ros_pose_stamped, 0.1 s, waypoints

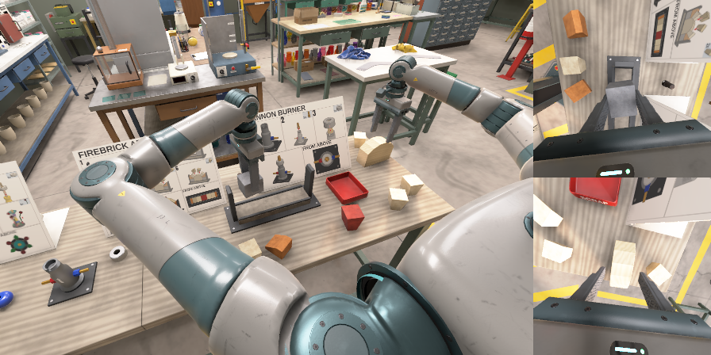R 651 -447 133, 0 0 -100, 100 0 0, 78. L 596 150 160, -1 0 -100, 99 10 -1, 56. Base. Camera 51 313 693, 68 -28 -68, -41 -91 -4
right_pose: {position: {x: 0.6506, y: -0.4467, z: 0.1333}, orientation: {x: -0.708, y: -0.706, z: 0.001, w: 0.003}}
right_gripper: {position: 0.0782}
left_pose: {position: {x: 0.5957, y: 0.1497, z: 0.1601}, orientation: {x: -0.670, y: -0.743, z: 0.002, w: 0.003}}
left_gripper: {position: 0.0557}
base: {forward: 0.0000, left: 0.0000, turn_left: 0.000}

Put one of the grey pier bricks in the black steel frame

right_pose: {position: {x: 0.6504, y: -0.4459, z: 0.1338}, orientation: {x: -0.708, y: -0.706, z: 0.001, w: 0.002}}
left_pose: {position: {x: 0.6000, y: 0.1638, z: 0.1035}, orientation: {x: -0.724, y: -0.689, z: 0.001, w: 0.000}}
left_gripper: {position: 0.0457}
base: {forward: 0.0005, left: -0.0007, turn_left: 0.000}
